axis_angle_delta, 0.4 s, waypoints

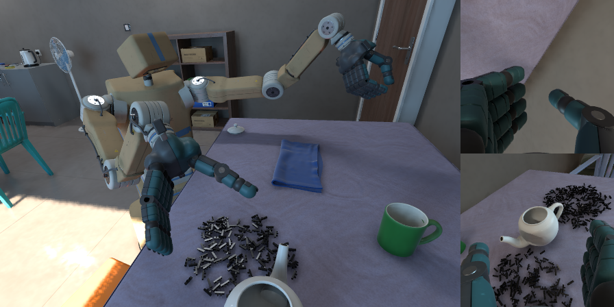R 881 -111 179, 88 5 -48, -7 -97 -23, 156, tips 0 -96 181, 43 93 184, 14 93 184, -14 93 184, -43 93 184. L 746 644 262, 62 32 -72, 13 86 50, 37, tips 0 33 181, 43 -30 184, 14 -30 184, -14 -30 184, -43 -30 184. Camera 1206 -224 490, -77 42 -49, 51 86 -7

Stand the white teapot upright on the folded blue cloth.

right position: 0.1 0.0 0.0; thumb: 0.0 0.0 0.0; index: 0.0 0.0 0.0; middle: 0.0 0.0 0.0; ring: 0.0 0.0 0.0; little: 0.0 0.0 0.0
left position: 0.0 0.0 0.0; rotation: 0.60 -0.60 0.52 0.2; gripper: 3.7; thumb: 0.0 0.0 0.0; index: 0.0 0.0 0.0; middle: 0.0 0.0 0.0; ring: 0.0 0.0 0.0; little: 0.0 0.0 0.0
